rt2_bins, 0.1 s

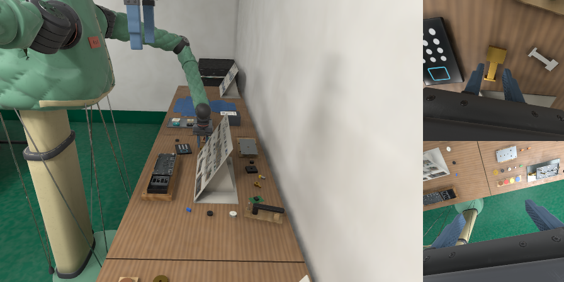R 470 -588 688, 0 0 -100, 0 -100 0, 110. L 577 267 37, 0 -1 -100, 99 -12 0, 34. Base. Camera 603 -1183 745, 1 91 -42, 100 0 3

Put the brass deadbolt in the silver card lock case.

0 128 128 128 128 128 128 0 128 128 122 130 128 128 176 128 128 128
